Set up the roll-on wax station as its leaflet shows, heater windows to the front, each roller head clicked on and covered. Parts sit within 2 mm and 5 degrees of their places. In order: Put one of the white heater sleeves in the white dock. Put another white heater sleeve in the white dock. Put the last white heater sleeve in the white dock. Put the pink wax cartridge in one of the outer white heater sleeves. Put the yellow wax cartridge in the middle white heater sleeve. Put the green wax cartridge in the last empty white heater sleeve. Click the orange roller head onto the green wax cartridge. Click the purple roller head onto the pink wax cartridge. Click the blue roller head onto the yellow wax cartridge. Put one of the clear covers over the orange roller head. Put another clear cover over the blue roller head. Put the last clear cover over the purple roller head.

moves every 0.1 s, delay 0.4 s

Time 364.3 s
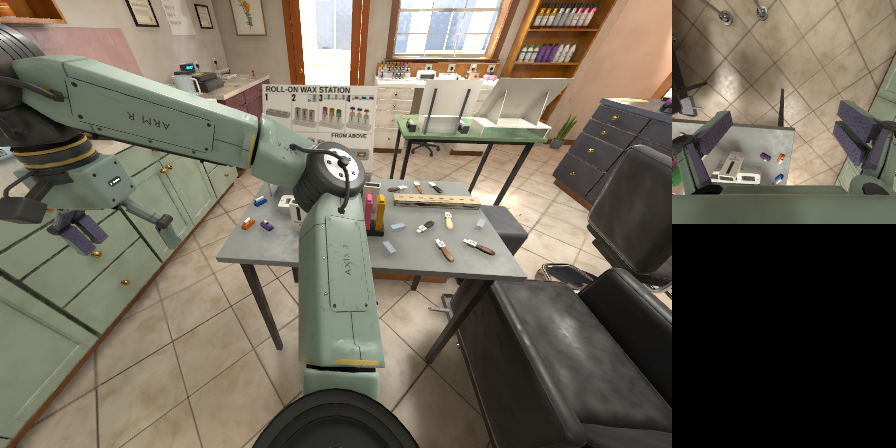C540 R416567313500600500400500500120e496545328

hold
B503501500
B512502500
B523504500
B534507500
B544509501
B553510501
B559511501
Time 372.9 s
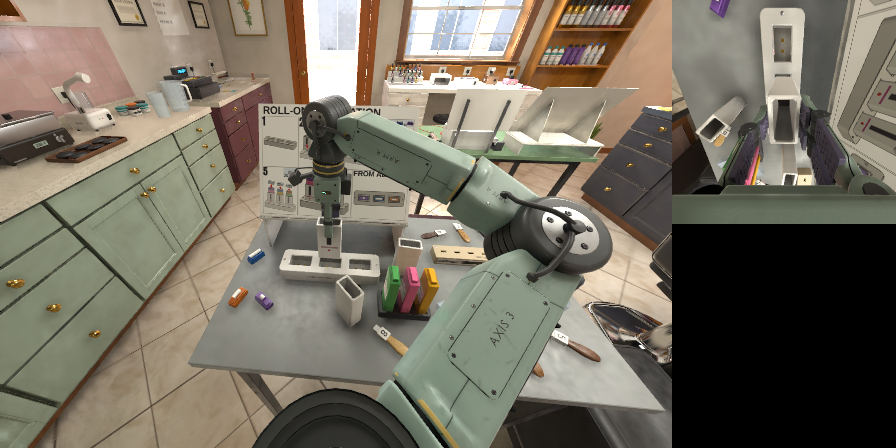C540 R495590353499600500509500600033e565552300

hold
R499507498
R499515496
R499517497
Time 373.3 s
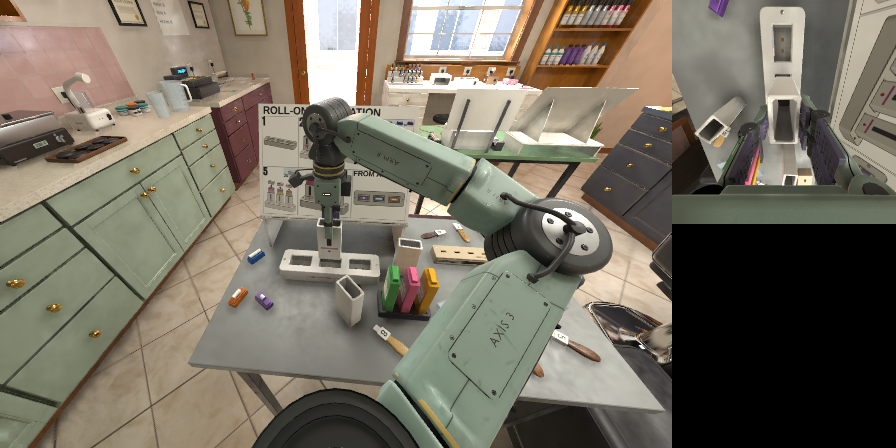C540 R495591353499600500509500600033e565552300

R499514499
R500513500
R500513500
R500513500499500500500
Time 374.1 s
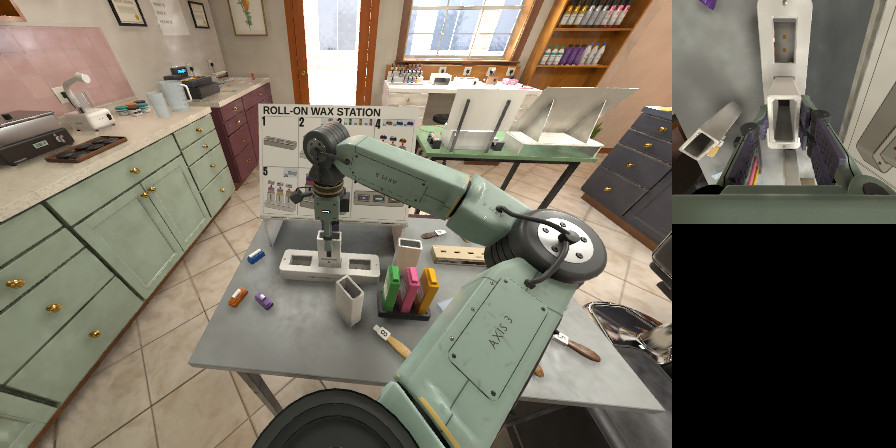C540 R495601352500600501509499600034e567557299

R500501499500500500514
R500501499500500500511
hold
hold
hold
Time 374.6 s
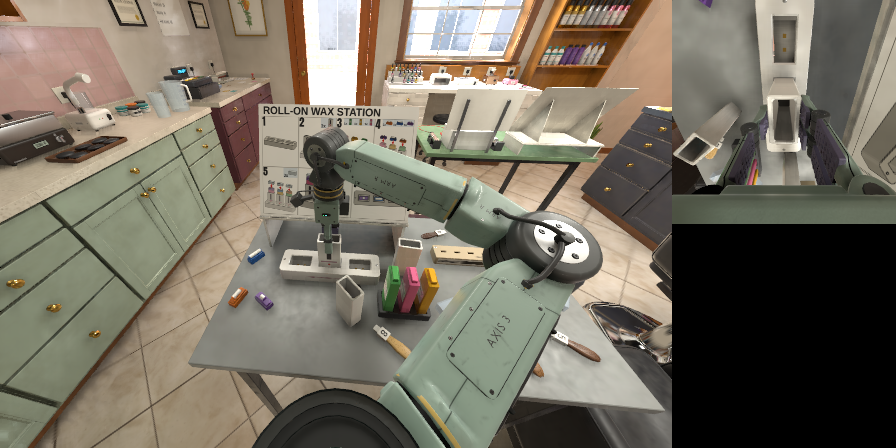C540 R495603352500600500509500600034e567558300

hold
hold
hold
R500489500
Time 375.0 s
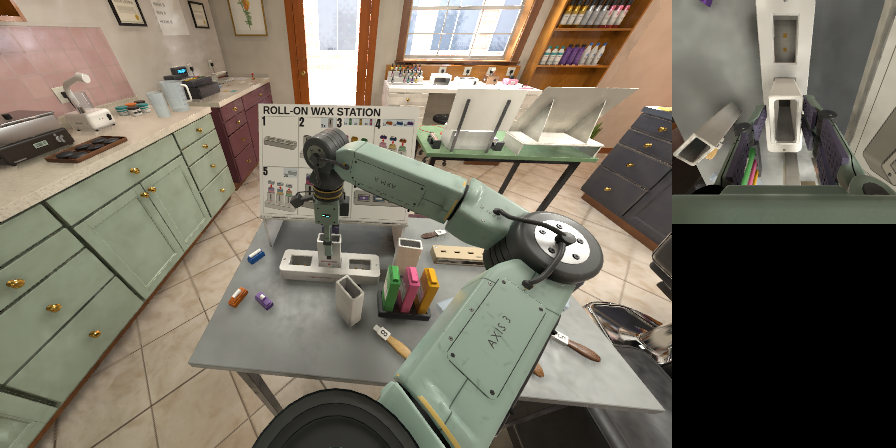C540 R495603352500600500509500600045e567558300

R500478500
R500475499
R500477497500498500533
R505481486499492500500
R511485473500484500500e513498482
R517489461500476500500e520492467
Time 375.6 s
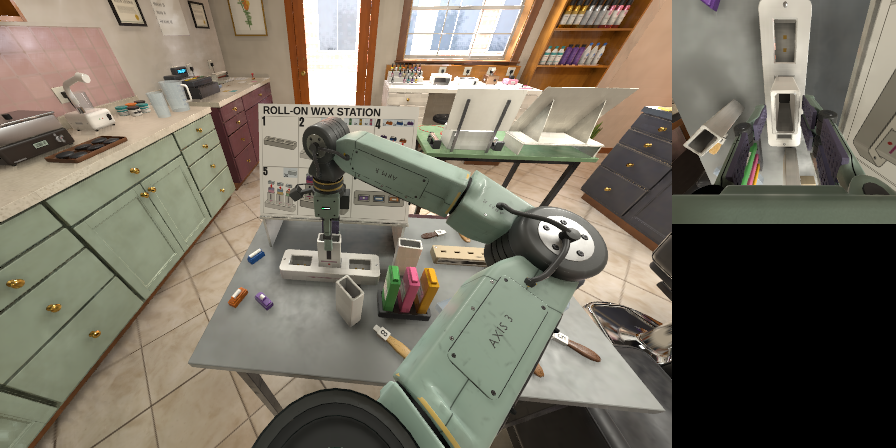C540 R495597352500600500509500600045e566556300

R519491452500471500500e523494460
R517496452499471500500e521494459
R514502458499474500500e517500465
R511507467499479500500e513503471
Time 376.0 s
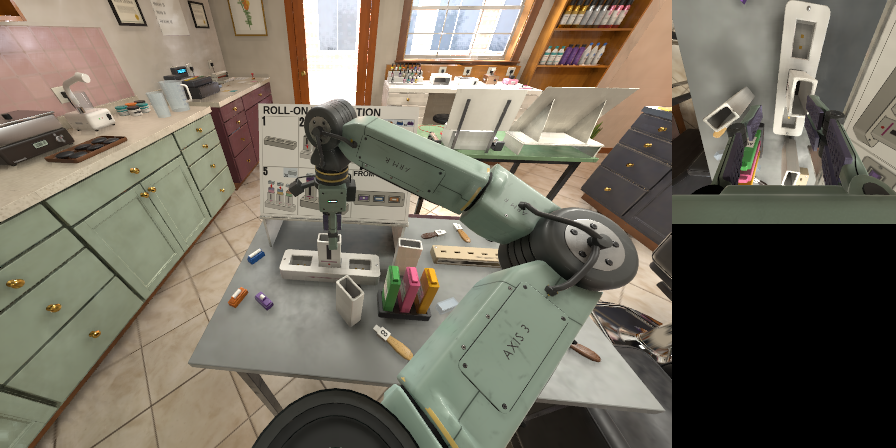C540 R498589344500600501492499600060e568553295

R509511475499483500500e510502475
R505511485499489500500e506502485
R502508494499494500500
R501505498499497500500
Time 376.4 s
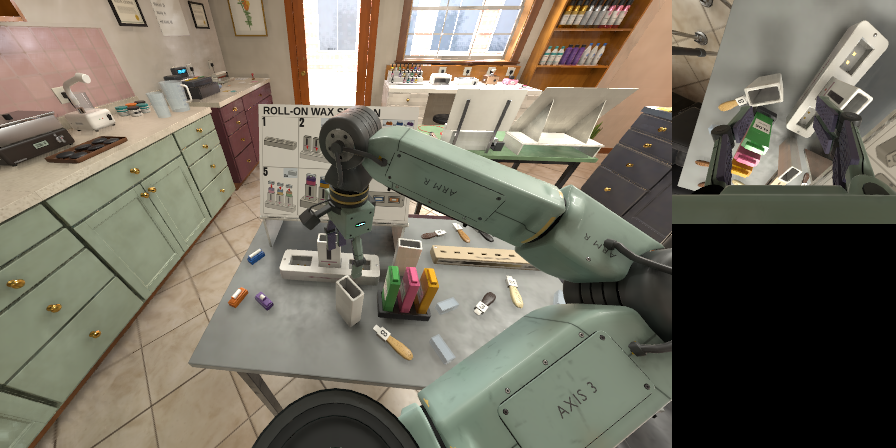C540 R505589325500600501453499588078e577551279

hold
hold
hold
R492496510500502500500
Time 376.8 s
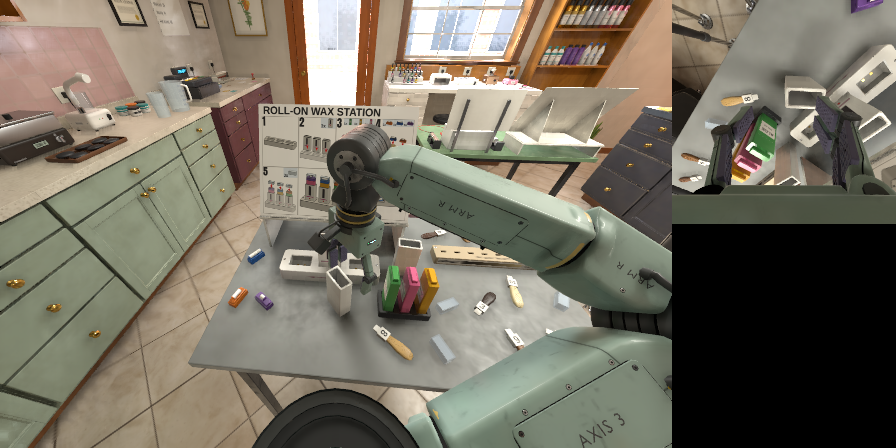C540 R507592319500600500440499580078e581552271

R484492518500503500500
R480494520500503499500
R481499517500503500500
R488504511
R495507505500501500500
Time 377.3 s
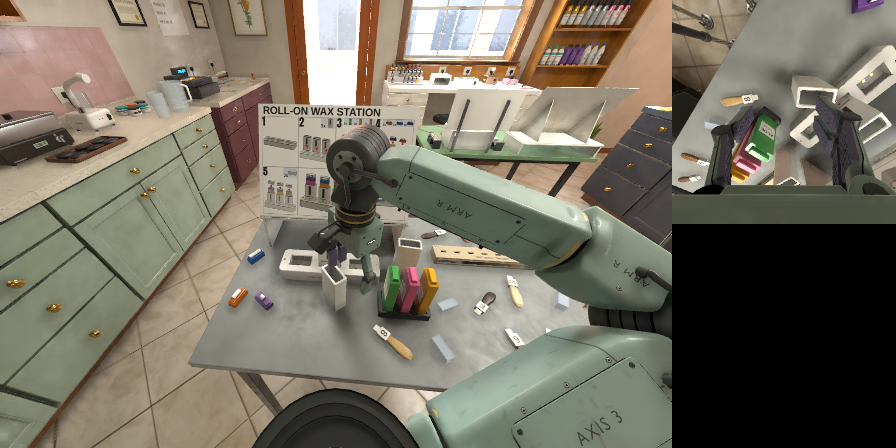C540 R505592321500600500441500581078e580552273

R499505501500501500500
hold
R500500500
hold
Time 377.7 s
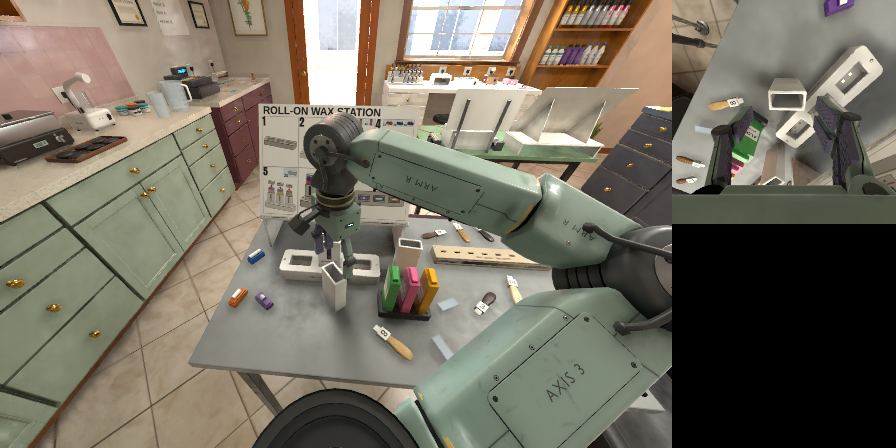C540 R498591328500600499444501583078e574548282

R500502500
R499511501501501500500
R499522502
R499526501500501500500
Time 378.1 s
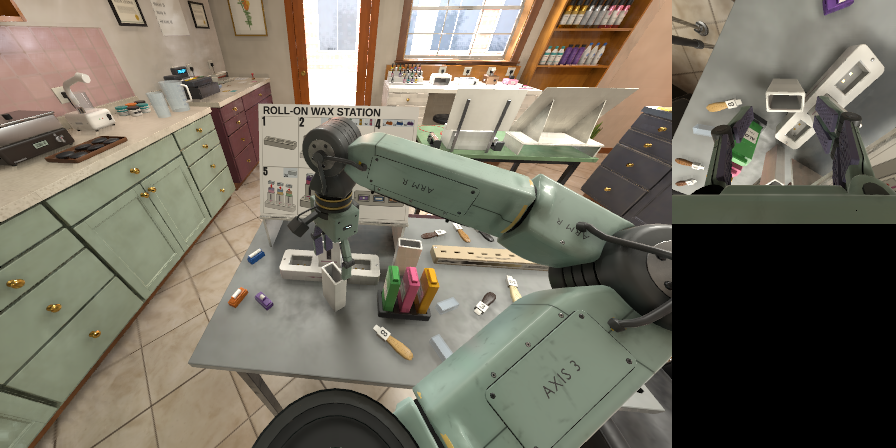C540 R498592328500600499445501583078e574548283

R500527500
R500521499
R500515499
R500508500
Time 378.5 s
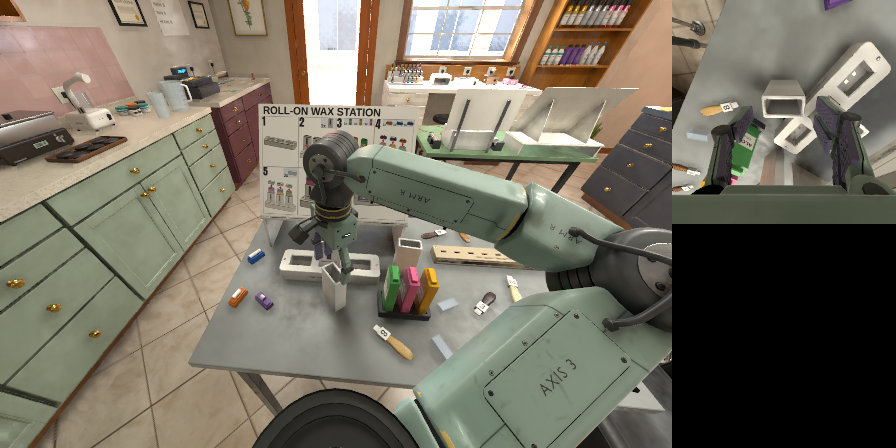C540 R498599329500600500446500584078e575550283

hold
R500500500
R500500500500500500460
R500500500500500500460
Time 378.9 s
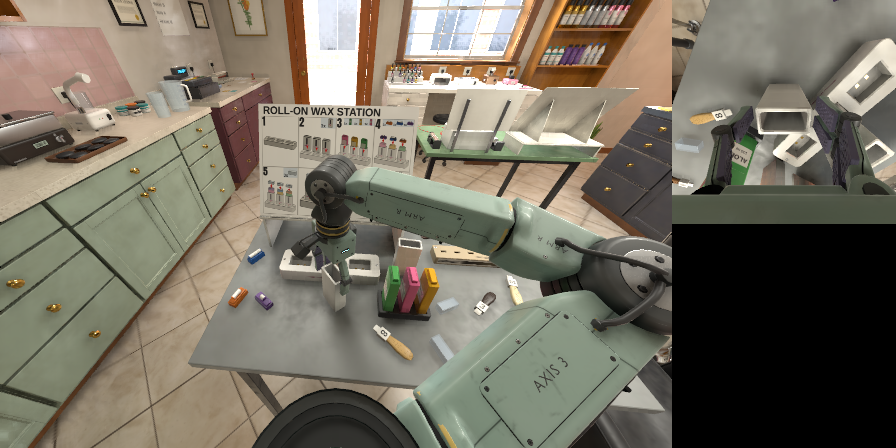C540 R498607328500600500446500584078e576554284

R500500500500500500460
R500500500500500500460
R500500500500500500460
R500500500500500500460
R500500500500500500490
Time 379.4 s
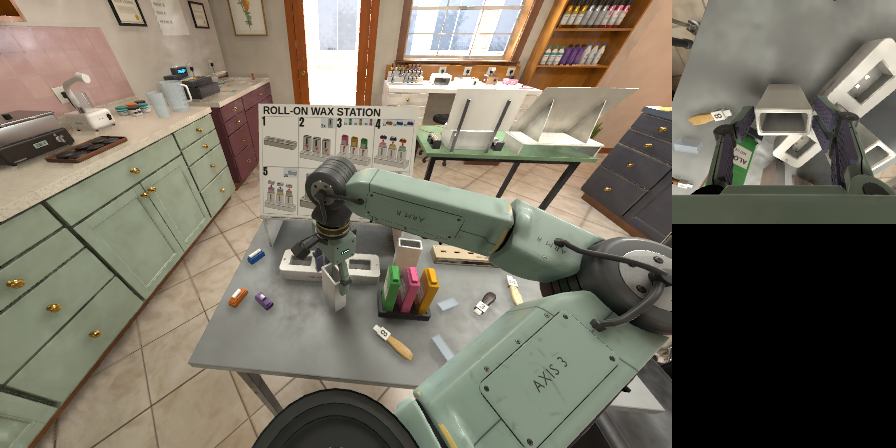C540 R498607328500600500446500584071e576554284

R500500500500500500490
R500498500500500500490
R500488500
R500476499
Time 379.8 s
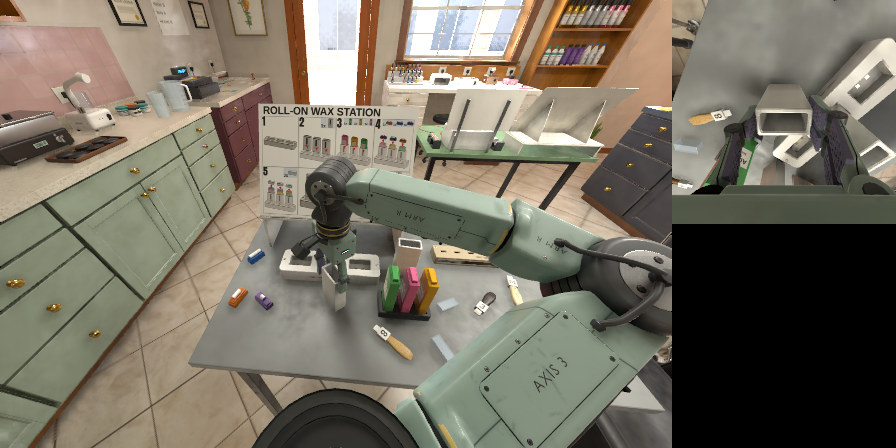C540 R498607328500600500446500584060e576554284

R500471499
R500474500e496486497
R500485501
hold
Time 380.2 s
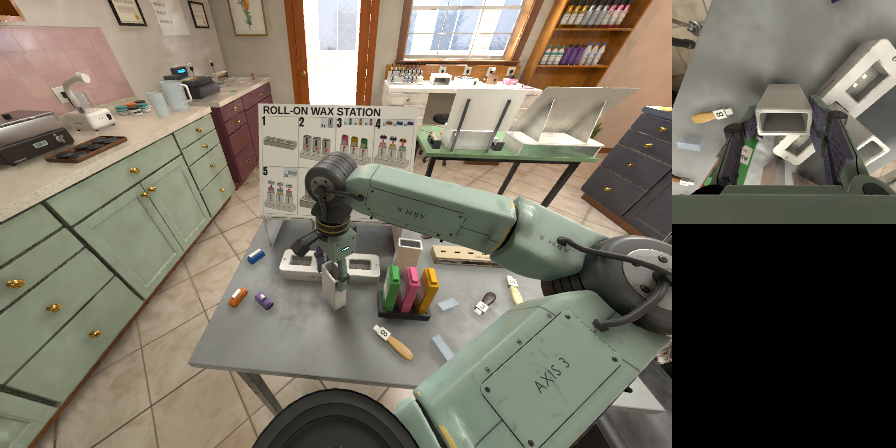C540 R498604328500600500446500584060e576553284

hold
hold
R504497501500508500500
R509494503500518500500
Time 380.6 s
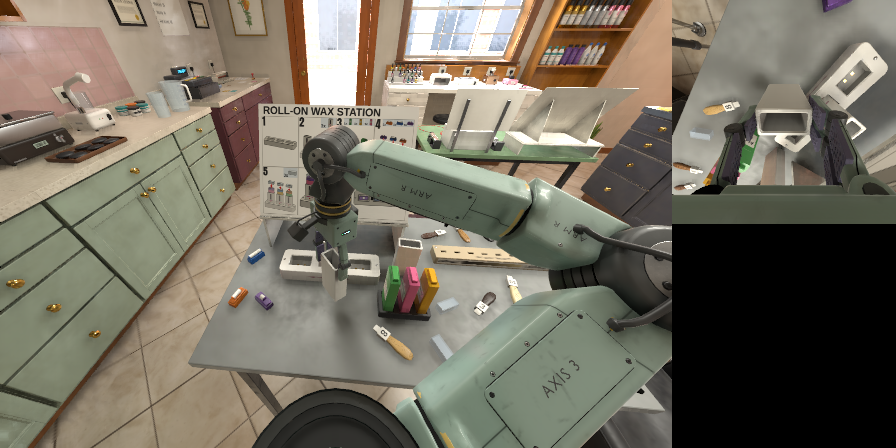C540 R498595328500600500446500584060e574548283

R513493505500527500500
R516493505500533500500
R517492505500536500500e504497488
R518491506500537500500e504499490
R517491508500537500500e501493489
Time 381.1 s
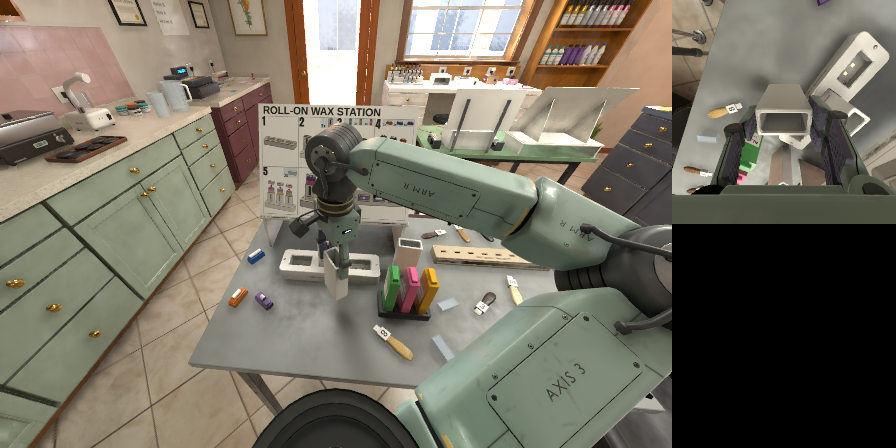C540 R499594329500600500457500590060e575547281

R515491510500536500500e501498495
R513492512500535499500e499497499
R512493515500537499500e497497503
R509493517500537499500e497498506
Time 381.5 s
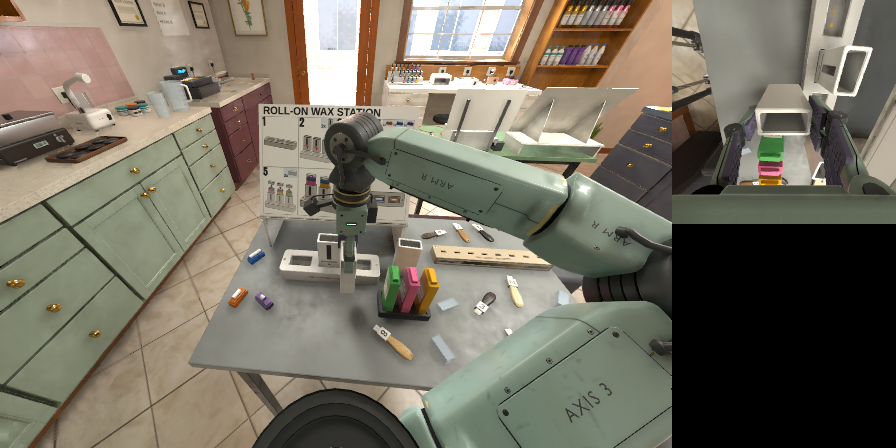C540 R507591331500600500509500600060e576544275

R506494519501537500500e495496507
R504497520501536500500e496500510
R503499519500536500500e495499511
R503501518500535500500e496502512
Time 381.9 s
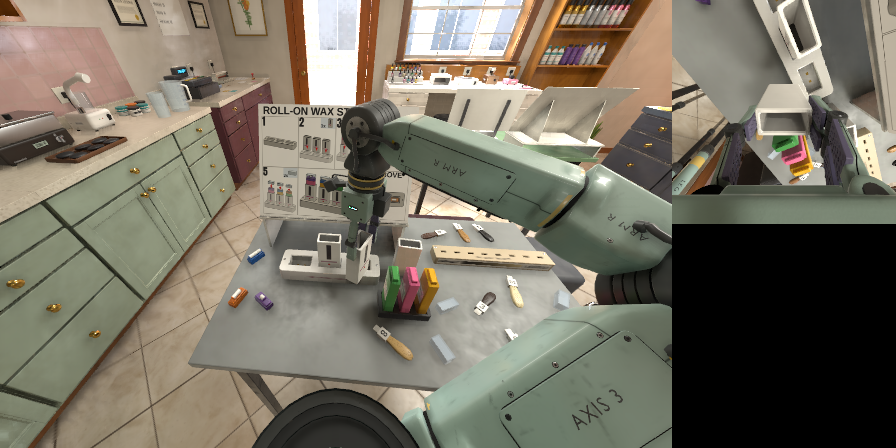C540 R513588336500600499560500580060e575542274

R503504516501532500500e497505511
R501507511501526500500e498503506
R500507507500521500500
R500505503500513500500
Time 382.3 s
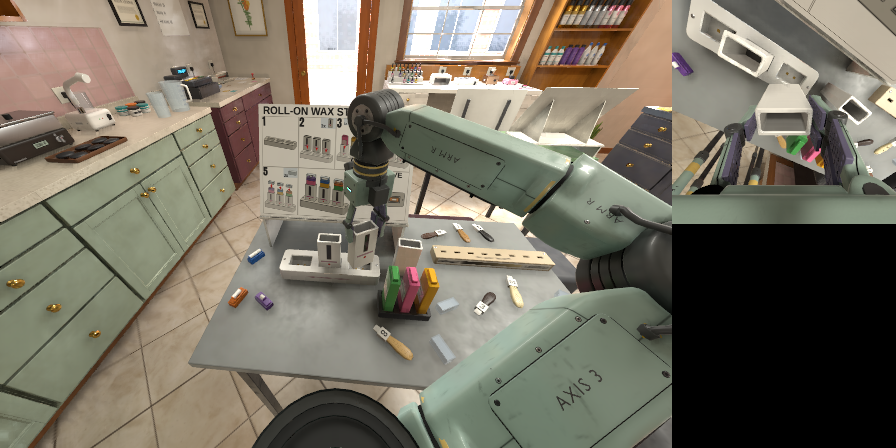C540 R515586345500600499593500536060e573541278

R500503501500506500500
R500503500
R500502500
R500501500
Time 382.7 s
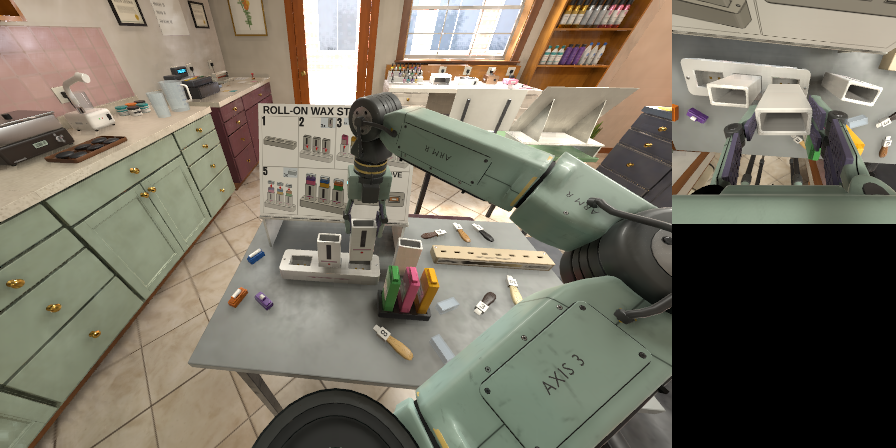C540 R516589350500600500600500496060e572542281

hold
R500500501
hold
R500500500
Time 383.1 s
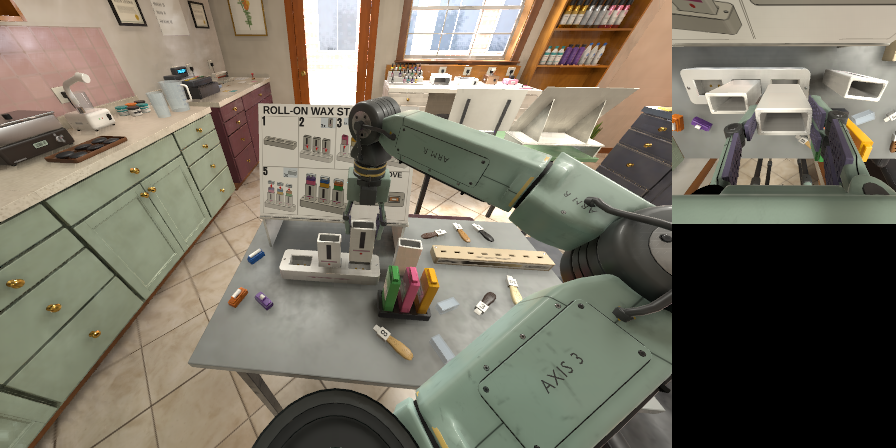C540 R516590350500600500600500491060e572542281

hold
hold
hold
R501507500
R502515499
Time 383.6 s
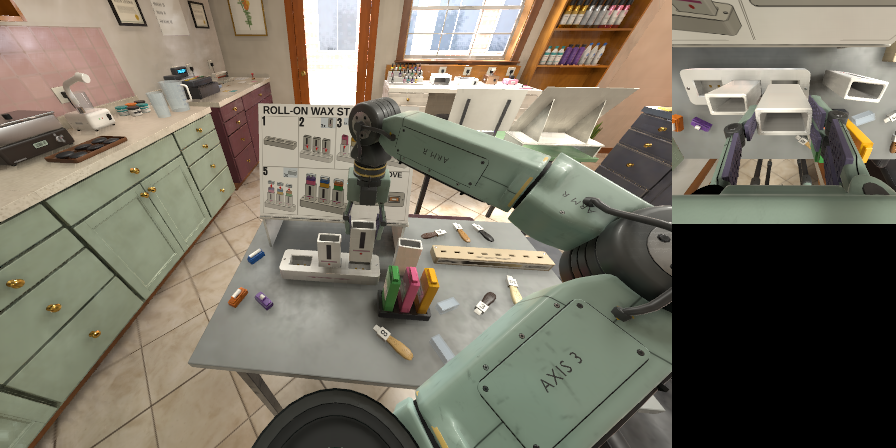C540 R516590351500600500600500491060e572542282

R501517499
R500515499
R500514500
R500514500
R500513499
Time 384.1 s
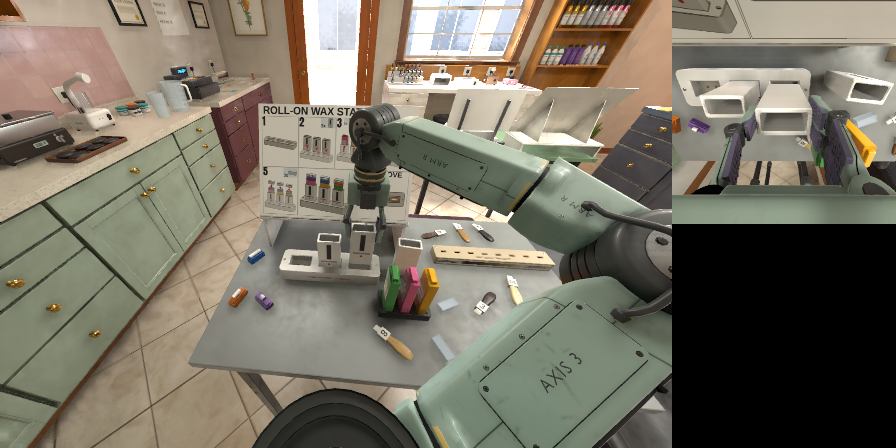C540 R516594351500600500600500491060e573544281

R500510499
hold
R500501499
hold
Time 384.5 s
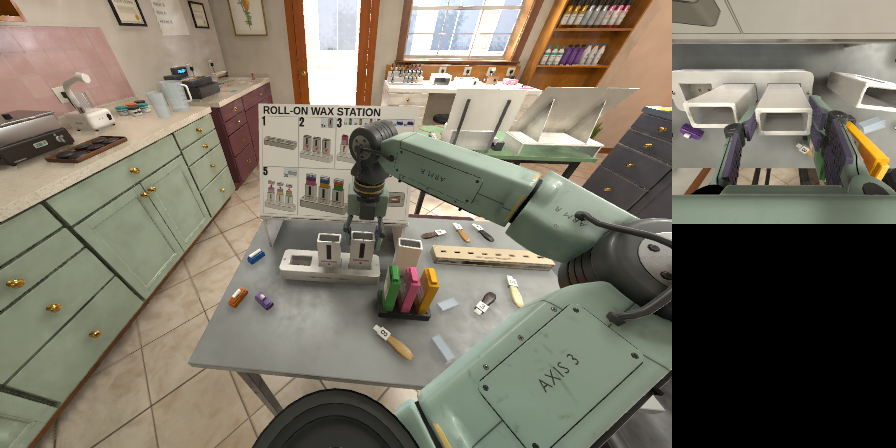C540 R516600351500600500600500491060e574546281

hold
R500501499499500500514
R500501499499500500511
hold
R500500500500500500500
hold
